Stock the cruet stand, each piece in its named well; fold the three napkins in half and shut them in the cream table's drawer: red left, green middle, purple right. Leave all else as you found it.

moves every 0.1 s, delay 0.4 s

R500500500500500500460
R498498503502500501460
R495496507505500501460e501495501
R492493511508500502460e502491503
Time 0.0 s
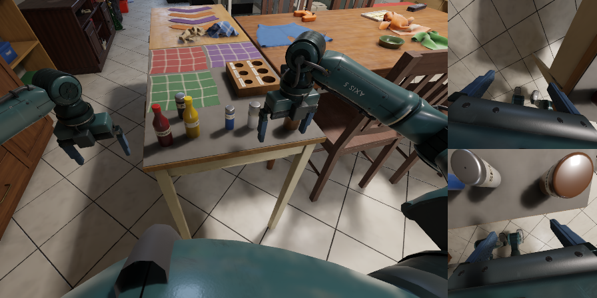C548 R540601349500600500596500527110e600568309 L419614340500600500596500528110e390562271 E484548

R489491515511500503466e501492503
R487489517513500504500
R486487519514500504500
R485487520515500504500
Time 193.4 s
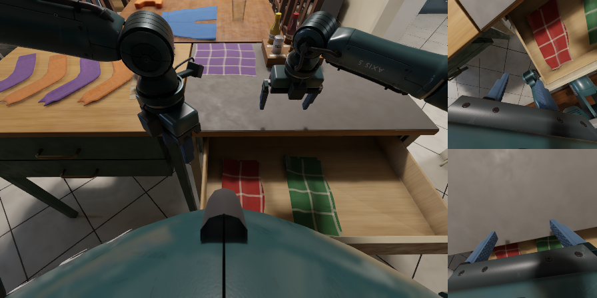C552 R544600363499597525600500501110e600551301 L477590316501600500569499428055e407515299 E500552

R533497517506500500500 L485497516500518500500
R533497517506501500500 L485498516500518500500
R533497517506500500500 L485498516500517500500
R533497517505500500500 L486498516500517501500
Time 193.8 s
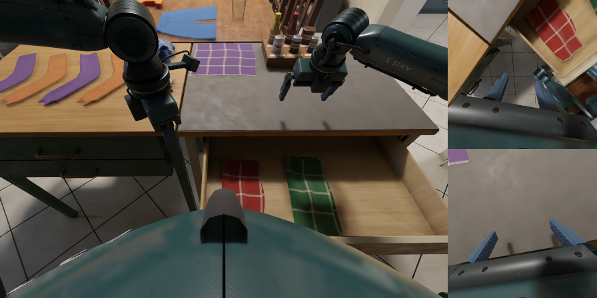C552 R559598371499594533600501501110e607550296 L470589323501600501548500412055e402517297 E500552

R530498515505500500500 L487497515500516501500
R526498513504500500500 L488498513500514500500
R520498510503500500500 L490498510501511500500
R514498507503500500500 L493499507501508500500
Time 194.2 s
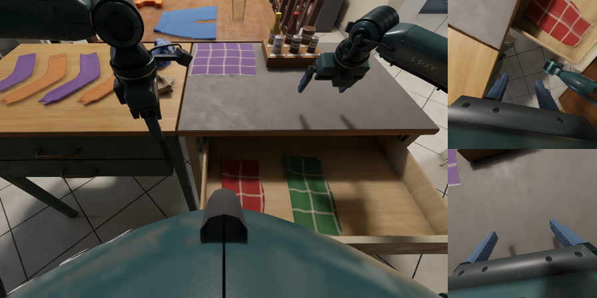C552 R574596378499591541600501501110e612550292 L463588330501600500523500403055e399519295 E500552

R508499504 L496499504
hold
hold
R500500500
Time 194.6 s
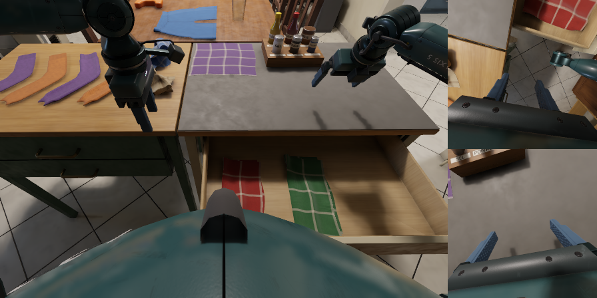C552 R584596384499589546600501501110e614550290 L459587335500600500503500400055e397520294 E500552

hold
B497505500
B493513500
B491519500
L499500500 B491518500
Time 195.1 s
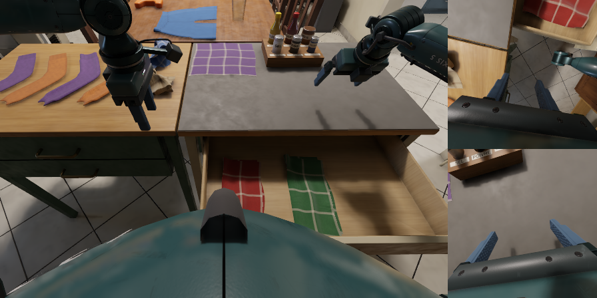C552 R585596384499588547600501501110e615550289 L458587336500600500501500400055e397521294 E500552

B494511500
B498504500
B501503500
B501507500
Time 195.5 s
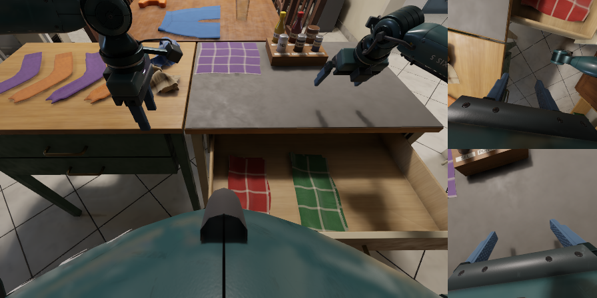C552 R585595384499588547600501501110e616550290 L458587336500600501501501400055e398521294 E500552

B500511500
B500516500
B500519500
B500523500
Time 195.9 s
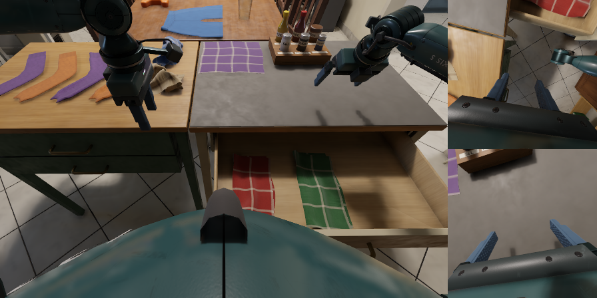C552 R585596384499588547600501501110e615550289 L458587336500600501501501400055e397521294 E500552

B500526500
B500529500
B500531500
B500533500
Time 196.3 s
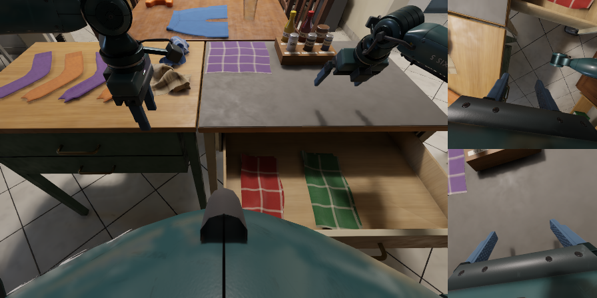C552 R585596384499588547600501501110e616550289 L458587336500600500501500400055e398521294 E500552

B500535500
B500537501
B500538501
B500538500
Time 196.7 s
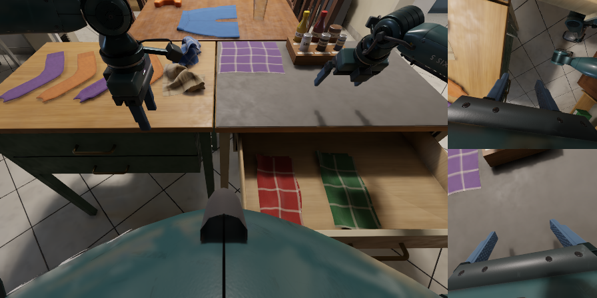C552 R585596384499588547600501501110e617550289 L458587336500600500501500400055e398521294 E500552

B500537500
B500537500
B500537500
B500536500
